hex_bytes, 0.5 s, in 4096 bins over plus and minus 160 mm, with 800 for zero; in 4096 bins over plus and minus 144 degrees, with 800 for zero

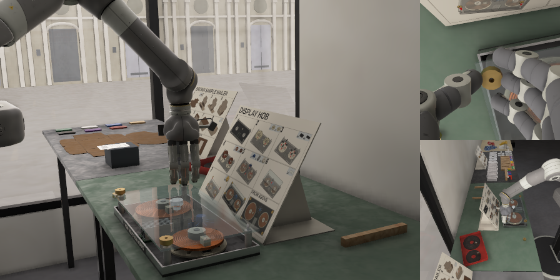R -89 357 1327, 0 100 0, 16 0 -99, 21, tips 0 -21 176, 30 11 176, 0 23 178, -30 13 176. Base. Camera 1292, -1 19 98, 100 4 0

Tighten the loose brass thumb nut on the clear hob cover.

8047FE803803801B64F768008227F58007F2801800800800800800800800800800
